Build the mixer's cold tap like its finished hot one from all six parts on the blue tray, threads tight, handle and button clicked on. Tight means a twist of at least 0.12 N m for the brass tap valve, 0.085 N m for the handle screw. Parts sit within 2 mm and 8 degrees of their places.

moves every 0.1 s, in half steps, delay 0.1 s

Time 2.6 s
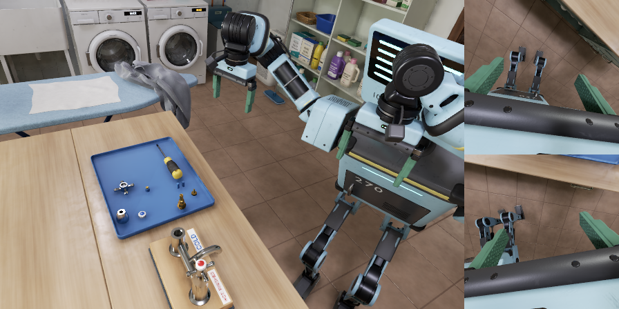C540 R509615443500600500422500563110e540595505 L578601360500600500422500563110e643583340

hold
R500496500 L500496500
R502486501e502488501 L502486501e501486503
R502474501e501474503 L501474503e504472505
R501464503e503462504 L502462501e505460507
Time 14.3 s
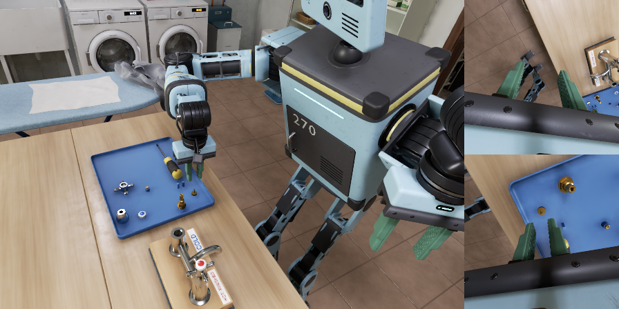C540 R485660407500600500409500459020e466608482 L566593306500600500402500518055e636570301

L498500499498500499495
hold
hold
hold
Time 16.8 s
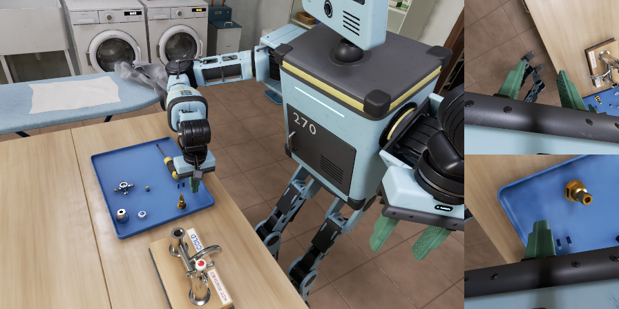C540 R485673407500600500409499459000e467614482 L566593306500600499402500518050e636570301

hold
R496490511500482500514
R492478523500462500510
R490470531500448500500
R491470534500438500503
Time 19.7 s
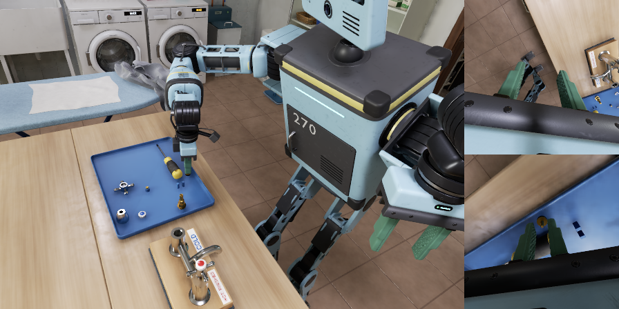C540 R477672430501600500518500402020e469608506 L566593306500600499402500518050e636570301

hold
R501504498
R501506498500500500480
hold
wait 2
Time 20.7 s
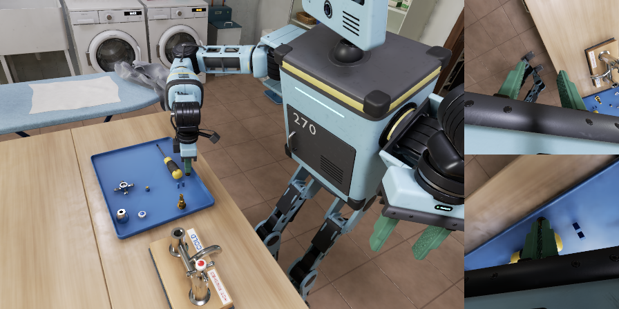C540 R478673429501600500518500402004e469608505 L566593306500600499402500518050e636570301

R502428467e488466468
R506422448
R504424429502496501500
R506436414502494501500
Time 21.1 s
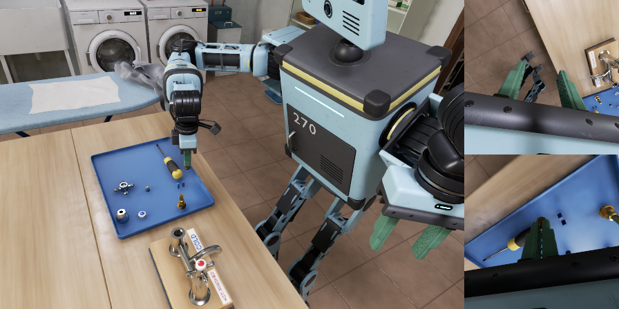C540 R478657421500600500518500402004e466602495 L566593306500600499402500518050e636570301

R505452400500494500500 L500500500
R502466392500492500500
R503476390500492500500
R504480393499494502500e513482398
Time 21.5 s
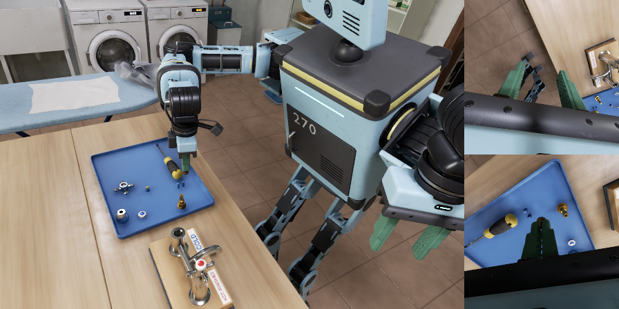C540 R479648399501600501524501403004e466598472 L566593306500600499402500518050e636570301

R505478391497494501500e522480398
R505476387497492501500e531482394
R505478387499492502500e541482392
R505488391499492502500e548488396
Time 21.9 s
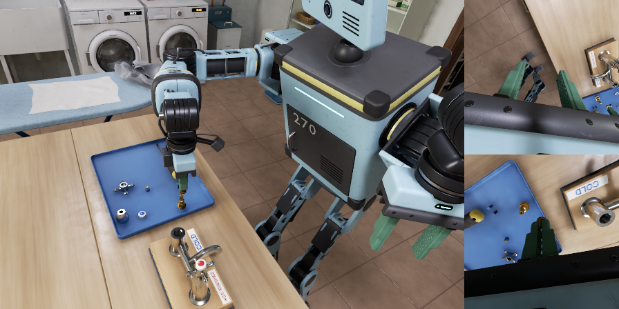C540 R480643376501600500529500404004e473594448 L566593306500600499402500518050e636570301

R504492402497494501500e550490409
R503502420497496501500
R499518444
R496528466
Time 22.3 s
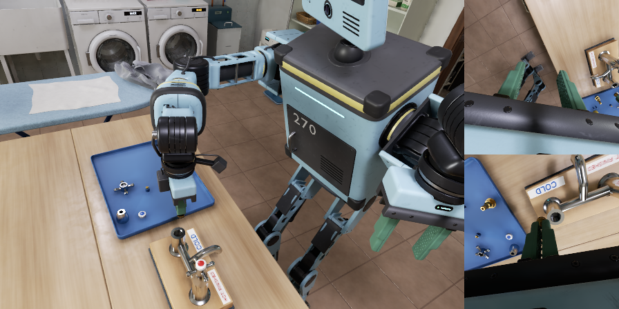C540 R481642356501600500533500405004e483594432 L566593306500600499402500518050e636570301

R495522484
hold
R500502500
hold
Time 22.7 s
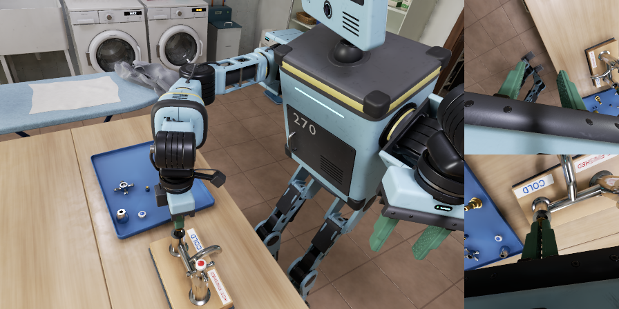C540 R481645353500600500533500405004e484595430 L566593306500600499402500518050e636570301

hold
R498504499
R496508498
R498508499
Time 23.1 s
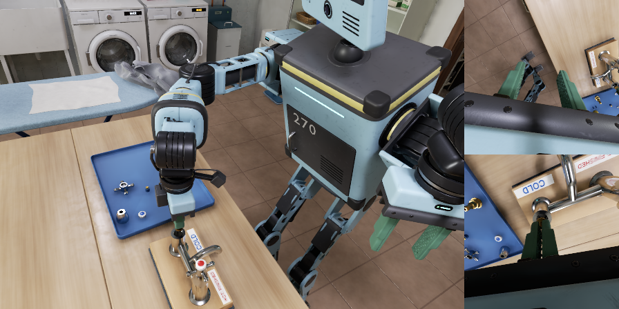C540 R481646353500600500533500405004e484595430 L566593306500600499402500518050e636570301

R500506500
R500508500
R499510502
R499510502
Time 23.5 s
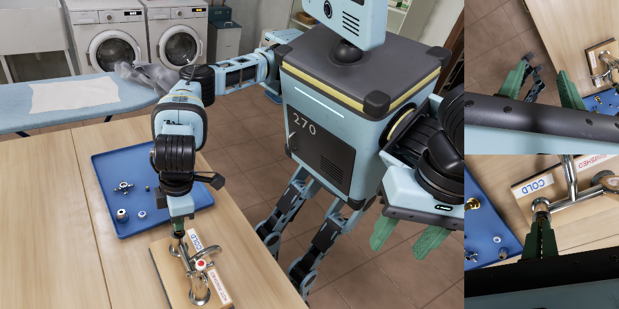C540 R480648353500600500533500405004e484596430 L566593306500600499402500518050e636570301

R498508499
R499508497
R501510498
R500510500
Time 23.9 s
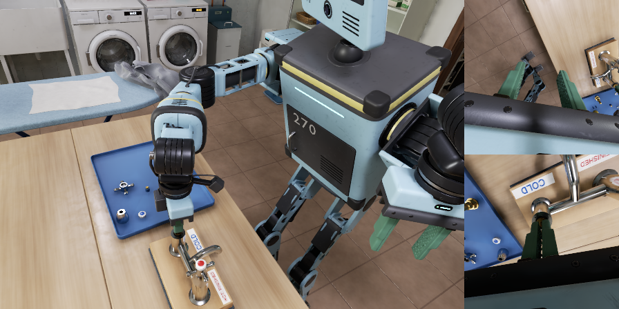C540 R480650353500600500533500405004e484598430 L566593306500600499402500518050e636570301

R500510500
R500510500
R500510500
R500508500
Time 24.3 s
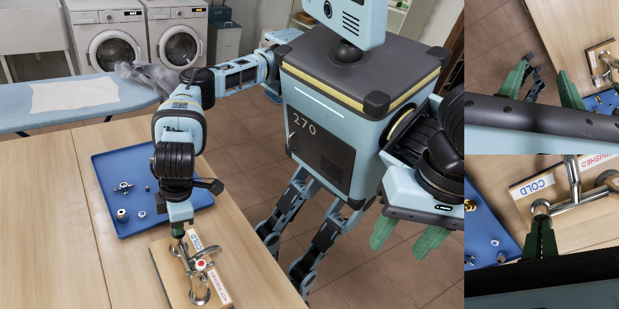C540 R480652353500600500533500405004e484598430 L566593306500600499402500518050e636570301

R500506500
R500504500
R498504499
hold
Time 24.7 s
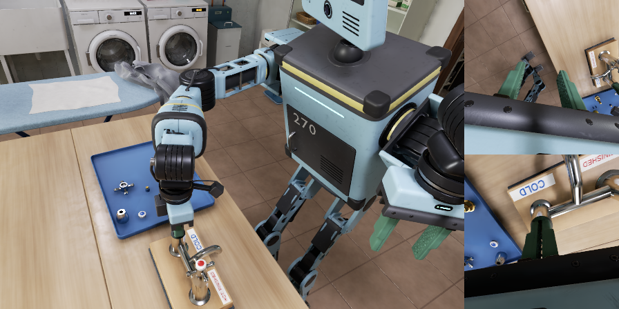C540 R480653353500600500533500405004e484599430 L566593306500600499402500518050e636570301

R500504500
hold
R500500500
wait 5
R500500500500500500515
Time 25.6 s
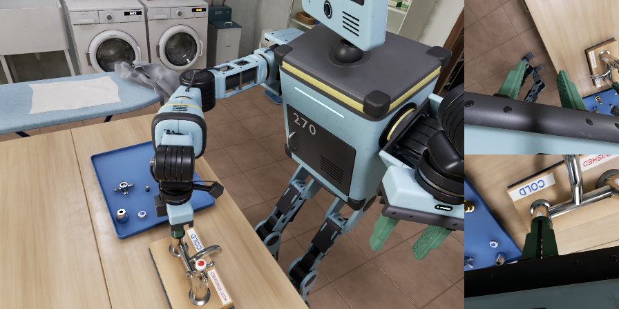C540 R480653353500600500533500405004e485599430 L566593306500600499402500518050e636570301

R500500500500500500510
hold
R503484504
R501464510
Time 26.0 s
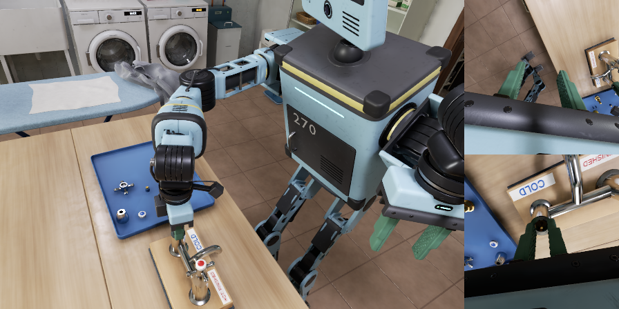C540 R480653353500600500533500405019e485599430 L566593306500600499402500518050e636570301

R498458538500488500500
R494468570500474500515
R491488591501466498509
R490506597501464498512
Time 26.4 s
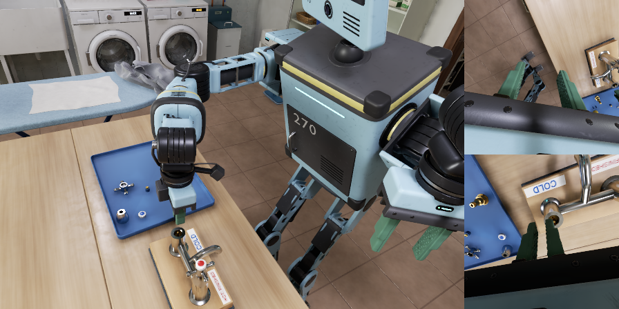C540 R480646363499600499544500410023e476597442 L566593306500600499402500518050e636570301

R494516599501464498500e457508595
R498514599501464498504
R499520589501468498500
R497534576503472499500
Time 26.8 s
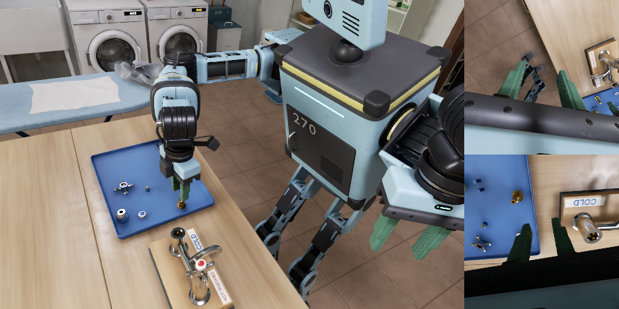C540 R478648384500600499566500425031e468599462 L566593306500600499402500518050e636570301

R497540551503480499500
R497540526
R498528508
R499512502500500500500
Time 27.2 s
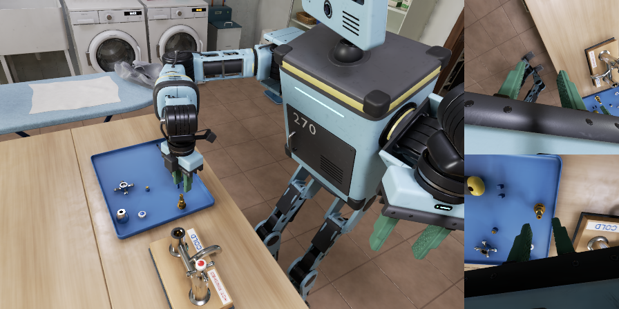C540 R478656393500600501574500433031e467603469 L566593306500600499402500518050e636570301

R500502500
hold
hold
R498514499
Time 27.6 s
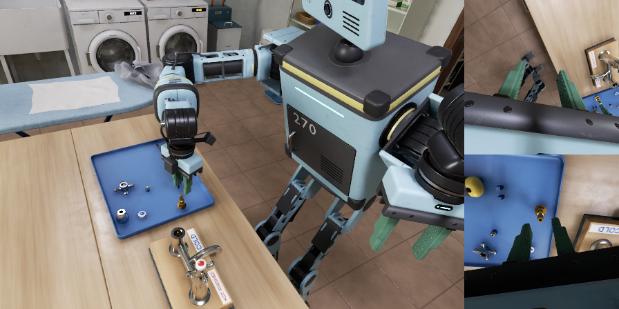C540 R478657393500600500574500433031e467603469 L566593306500600499402500518050e636570301

R496534500
R495548502
R496550503
R496550503e503518504
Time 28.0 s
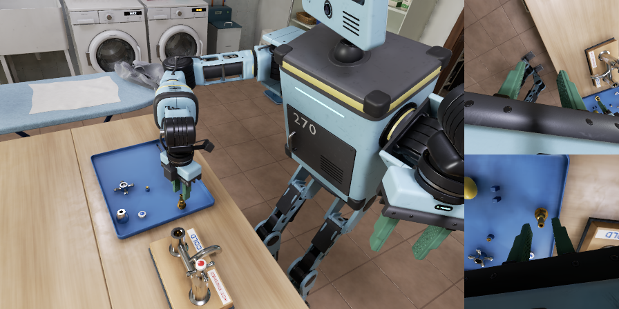C540 R477666393500600500574500433031e467608469 L566593306500600499402500518050e636570301

R498548504e501516503
R499536502
R500524500
R501510498
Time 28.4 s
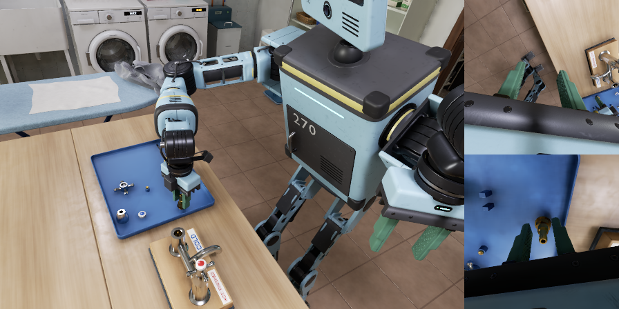C540 R476673393500600500574500433031e468611469 L566593306500600499402500518050e636570301

R502506501
hold
hold
R500500500500500500469
hold
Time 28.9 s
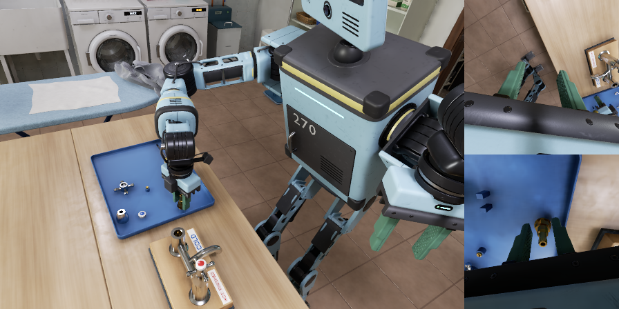C540 R477674394500600500574500433031e468611469 L566593306500600499402500518050e636570301

hold
hold
hold
hold
R500478496
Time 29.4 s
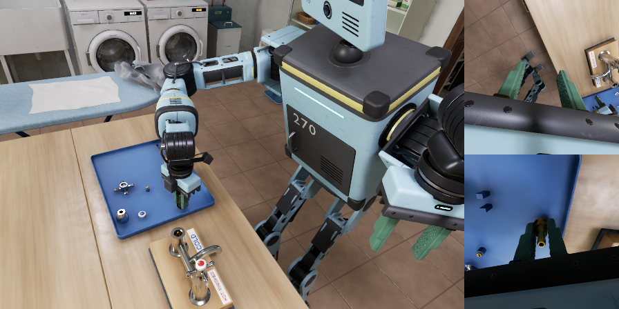C540 R477674394500600500574500433019e468611469 L566593306500600499402500518050e636570301

R501454489
R501436478
R499428465500502500500
R501428448500508500500
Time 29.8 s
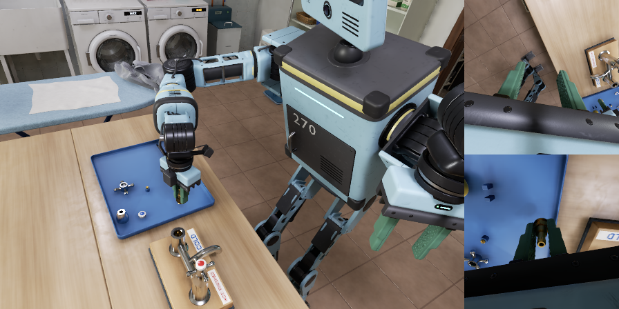C540 R477662389500600500573500432019e468606465 L566593306500600499402500518050e636570301

R505434432500512500500
R508442422500514500500
R509446421500516500500e528464424
R505450416499516502500
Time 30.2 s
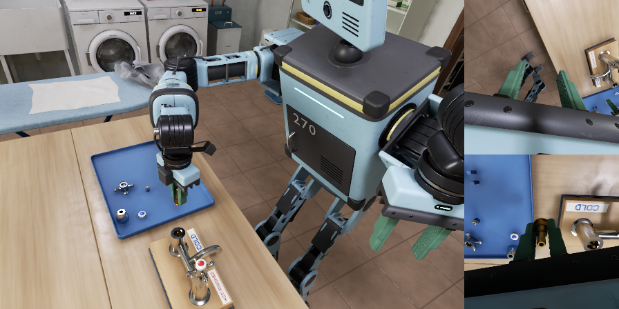C540 R478649374501600501566500425019e472599450 L566593306500600499402500518050e636570301

R502454412499516502500
R504470418500514500500
R505480428497512501500
R506502451
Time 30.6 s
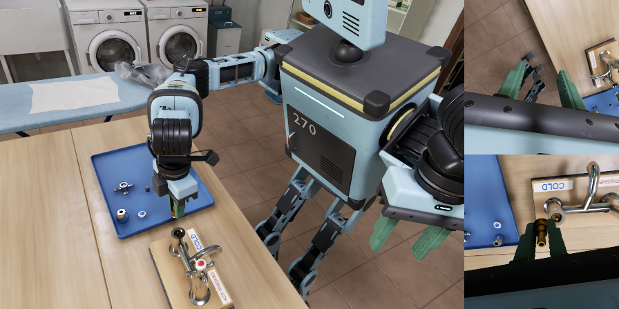C540 R479642356501600500558500418019e482594433 L566593306500600499402500518050e636570301

R504516472499502502500
hold
R501504498
hold
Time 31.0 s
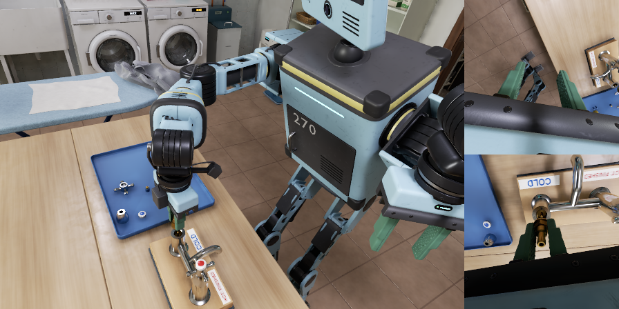C540 R480644353500600500557500418019e485595429 L566593306500600499402500518050e636570301

hold
R500502500
R500504500
R502504501
R503504504
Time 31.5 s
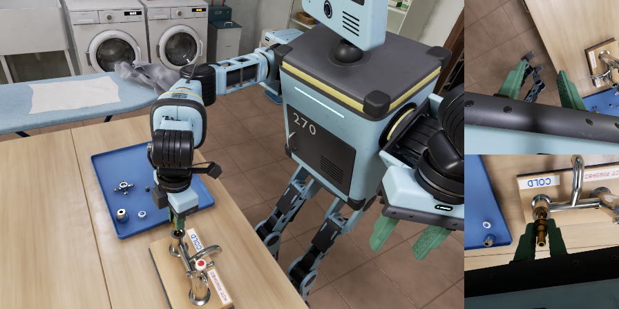C540 R480645353500600500557500418019e485595429 L566593306500600499402500518050e636570301

R501506503
R502508501
R503508499
R503508499
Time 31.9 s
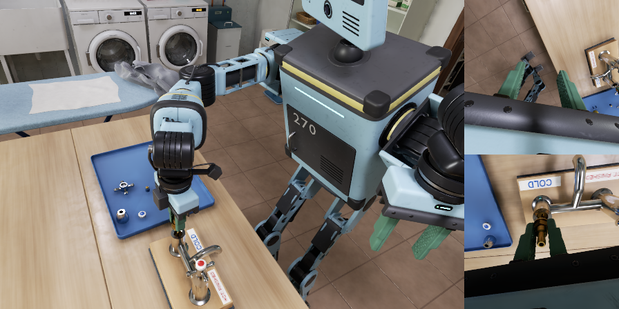C540 R480646353500600500557500418019e484596430 L566593306500600499402500518050e636570301

R500510500
R498510499
R498510499
R501510498
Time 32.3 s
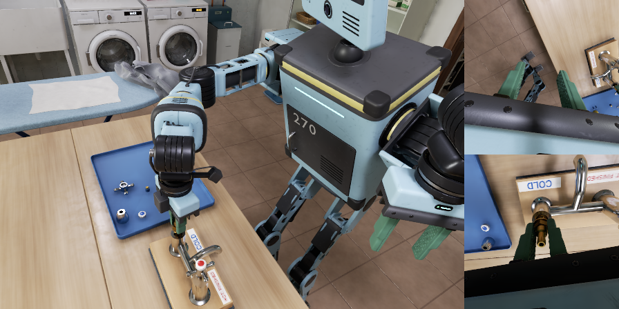C540 R480648353500600500557500418019e484598430 L566593306500600499402500518050e636570301

R503508499
R502506501
hold
R499504502
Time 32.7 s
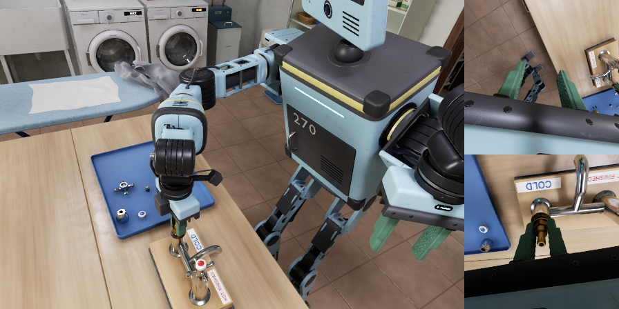C540 R480650353500600500557500418019e484598430 L566593306500600499402500518050e636570301

R502504501
R502504501
R500502500
hold
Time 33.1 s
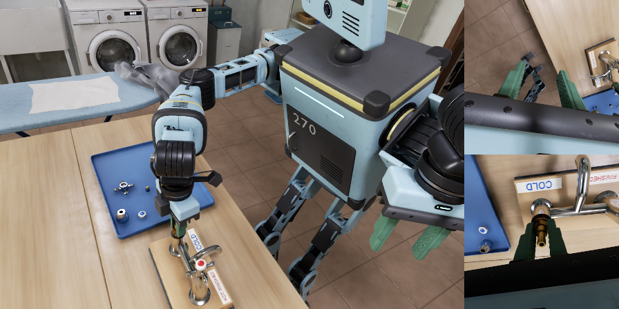C540 R480651353500600500557500418019e484599430 L566593306500600499402500518050e636570301

hold
hold
R500502500500544500500e500496500
R501502498500588500500e500498500
R501502498500608500500e501502498
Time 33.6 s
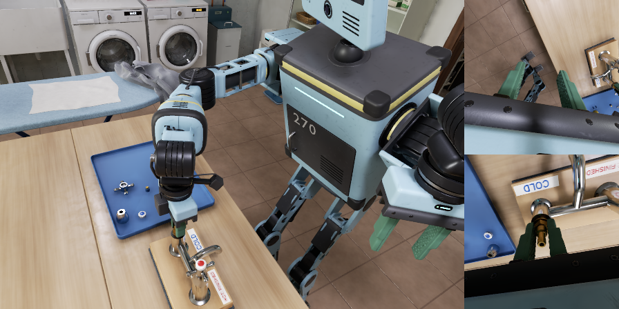C540 R480651353500600500529500404019e484598430 L566593306500600499402500518050e636570301

R501502498500608500500e500504500
R501502498498608499500e503502499
R501502498500608500500e503504499
R501502498500608500500e501504498
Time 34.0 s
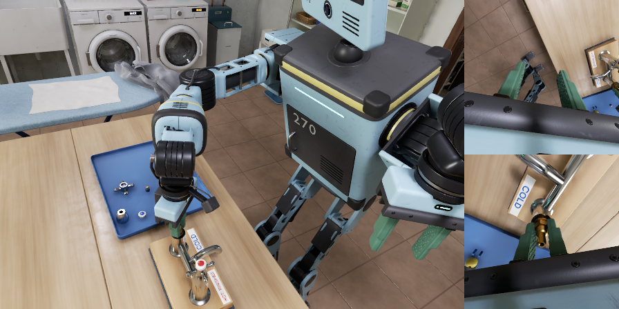C540 R480651353500600500451500413019e485599429 L566592306500600499402500518050e636570301

R500502500500608500500e498506499
R500502500500608500500e500504500
R500502500500606500500e500504500
R500502500500606500500e500504500
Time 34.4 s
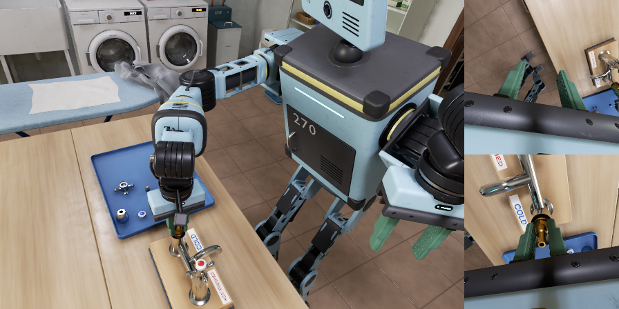C540 R480651352500600500403500474019e485599429 L566593306500600499402500518050e636570301

R500502500500608500500e500504500
R500502500500608500500e501504503
R500502500500608500500e499506502
R500502500500608500500e499506502
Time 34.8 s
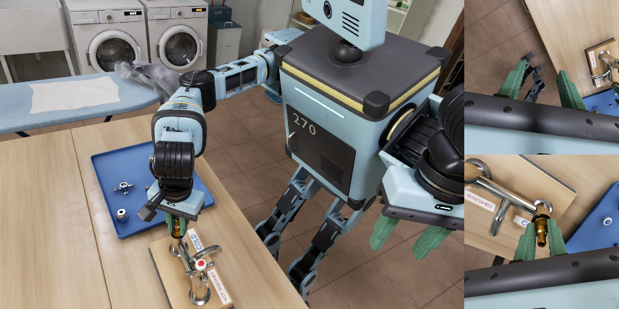C540 R480651352500600500414500551019e485600429 L566593306500600499402500518050e636570301

R499502502500608500500e499506502
R501502503500608500500e501504503
R501502503500606500500e501504503
R502502501500606500500e499506502
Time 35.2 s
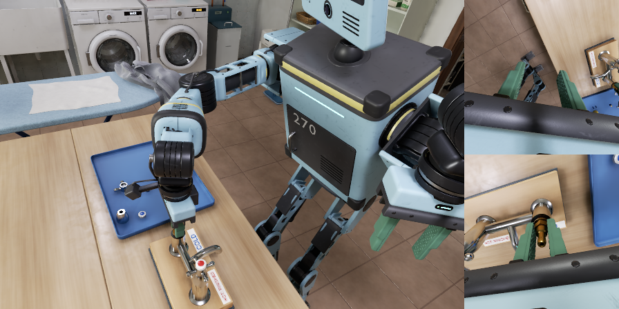C540 R480651353500600500476500597019e485601430 L566593306500600499402500518050e636570301

R502502501500608500500e499508502
R502502501500608500500e500508500
R502502501500608500500e500506500
R502502501500608500500e500506500
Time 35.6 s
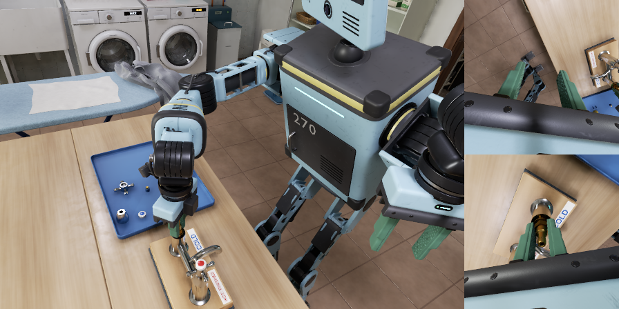C540 R480651353500600500553500585019e485602430 L566593306500600499402500518050e636570301

R502502501500602500514e500506500
R502502501500564500510
R500500500
hold
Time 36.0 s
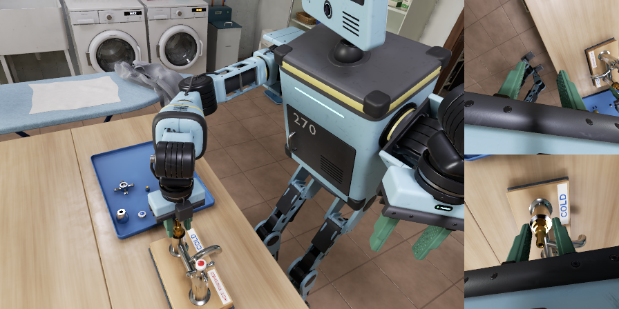C540 R480651353500600500586500551029e485603430 L566593306500600499402500518050e636570301

R498498499500492500500
R500500500500456500500
R500500500500414500500
R500500500500394500500
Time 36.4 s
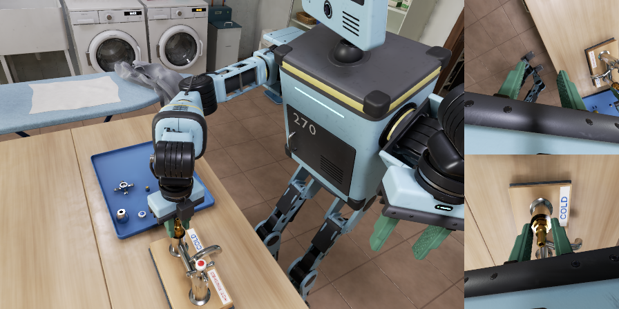C540 R480651353500600500566500575029e485603430 L566593306500600499402500518050e636570301

R500500500500392500500e500490500
R500500500500392500500e498490499
R498500499500390500500e498492499
R500504500500392500500e500496500
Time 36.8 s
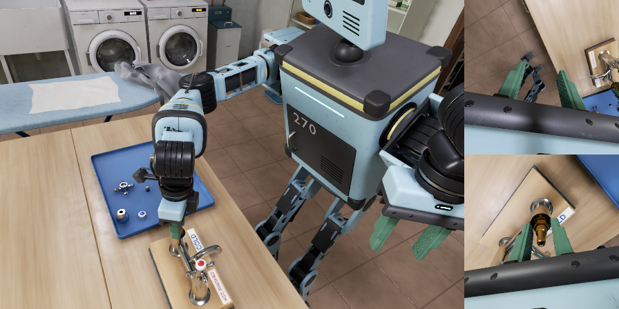C540 R480651353500600500491500600029e485602430 L566593306500600499402500518050e636570301

R501498498500392500500e500494500
R500500500500390500500e500496500
R500502500500390500500e500498500
R498496499500392500500e500494500
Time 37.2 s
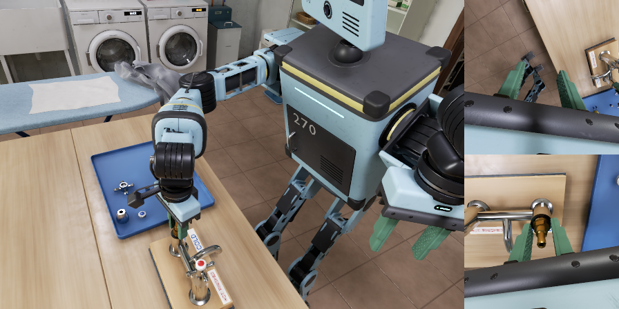C540 R480651353500600500422500563029e485601430 L566593306500600499402500518050e636570301

R500502500500392500500e500496500
R502502501500390500500e500498500
R500498500500390500500e500494500
R502502501500392500500e500498500
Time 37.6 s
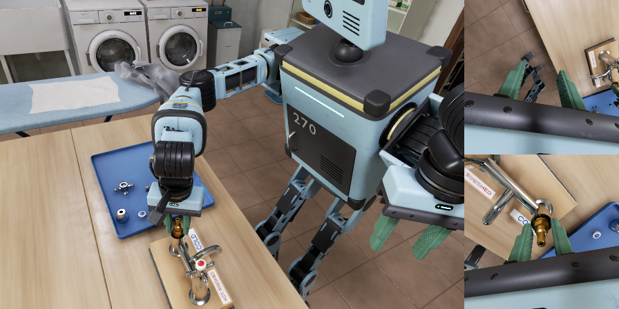C540 R480651353500600500401500487029e485600430 L566593306500600499402500518050e636570301

R500500500500392500500e500498500
R498498499500392500500e500496500
R500502500500392500500e498498499
R501500498500392500500e500496500
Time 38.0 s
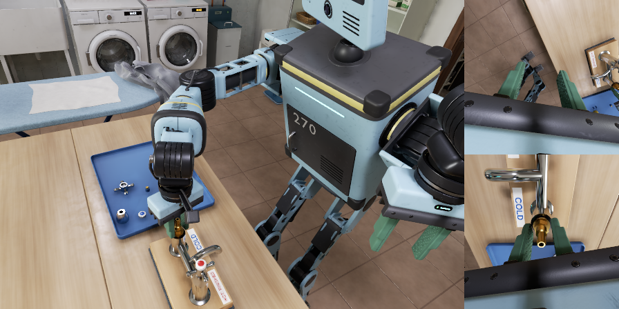C540 R480651353500600500440500420029e484599430 L566593306500600499402500518050e636570301

R498498499500392500500e500496500
R500500500500390500500e500498500
R500498500499390502500e499498502
R500498500499392502500e499496502
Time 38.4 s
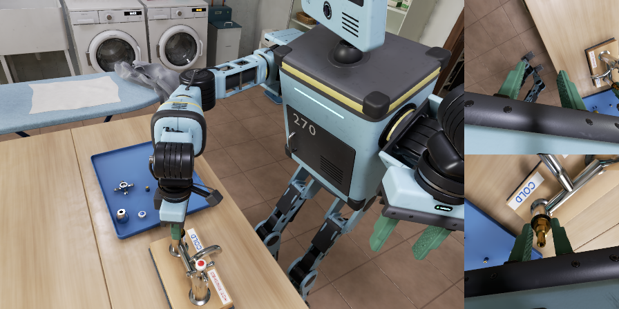C540 R480651353500600500516500401029e484598430 L566593306500600499402500518050e636570301

R500500500500392500500e499498502
R500502500501390498500e500498500
R500500500500398500500e499498502
R500500500500436500500e499498502
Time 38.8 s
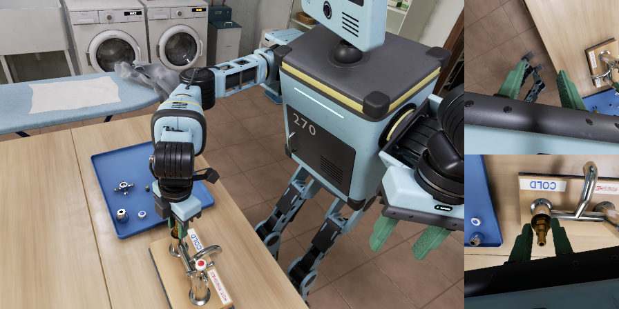C540 R480651353500600500582500442029e484598430 L566593306500600499402500518050e636570301

R500500500500476500500e499500502
R500500500e502500501
R500498500500500500471
hold
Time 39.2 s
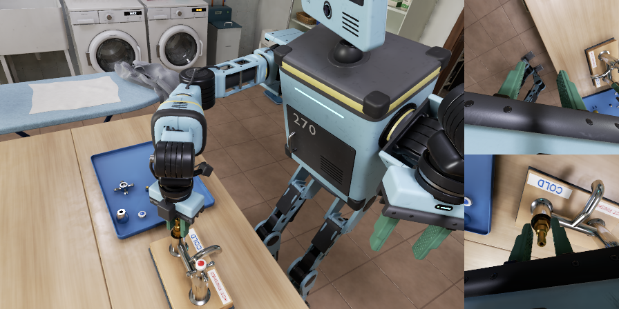C540 R480651353500600500587500451029e485598430 L566592306500600499402500518050e636570301

hold
hold
hold
hold
